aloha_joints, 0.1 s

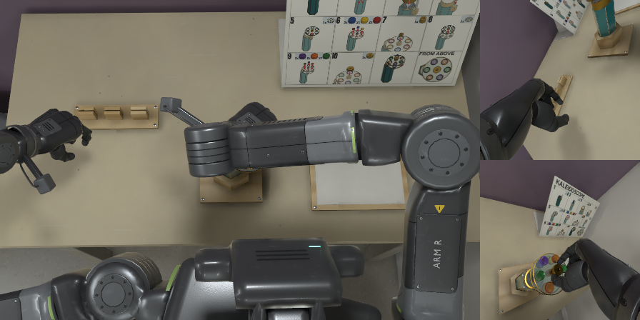R joints 129 -10 -96 100 -87 99 -48, 352 113 231, 0 0 -100, 90 -44 0, 13, tips 15 27 125, 15 66 126, 7 45 70, -10 41 62, -22 41 56. L joints 109 121 -97 126 100 -63 -24, 278 453 128, 0 1 -100, -90 44 1, 13, tips 15 -27 125, 15 -67 125, 7 -44 74, -10 -40 66, -21 -39 60. Torso joints 229. Base. Camera 39 51 1091, 30 7 -95, 25 -97 1
[1.903, 2.115, -1.694, 2.198, 1.753, -1.104, -0.417, 0.13, 0.015, -0.027, 0.125, 0.015, -0.067, 0.125, 0.007, -0.044, 0.074, -0.010, -0.040, 0.066, -0.021, -0.039, 0.060, 2.251, -0.174, -1.667, 1.751, -1.512, 1.734, -0.836, 0.14, 0.015, 0.027, 0.125, 0.015, 0.066, 0.126, 0.007, 0.045, 0.070, -0.010, 0.041, 0.062, -0.022, 0.041, 0.056, 0.229, 0.000, 0.000, 0.000]

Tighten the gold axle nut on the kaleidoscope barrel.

[1.903, 2.115, -1.694, 2.198, 1.753, -1.104, -0.418, 0.13, 0.015, -0.027, 0.125, 0.015, -0.066, 0.125, 0.007, -0.044, 0.074, -0.010, -0.040, 0.066, -0.021, -0.039, 0.060, 2.251, -0.175, -1.667, 1.750, -1.511, 1.735, -0.836, 0.17, 0.009, 0.026, 0.125, 0.022, 0.067, 0.126, 0.007, 0.045, 0.069, -0.010, 0.041, 0.062, -0.021, 0.041, 0.055, 0.229, 0.000, 0.000, 0.000]
